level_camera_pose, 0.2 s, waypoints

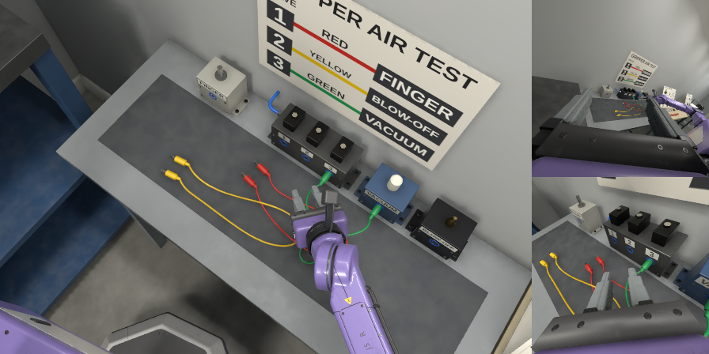R 76 921 336, -18 57 81, 98 0 22, 30. L -633 644 420, 93 7 37, 37 -30 -88, 94. Camera 1010, 0 93 38, 100 0 0
R519730334482557581598500522030 L342661355593507537537470412094

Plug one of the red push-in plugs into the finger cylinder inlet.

R511730337464556575590501543030
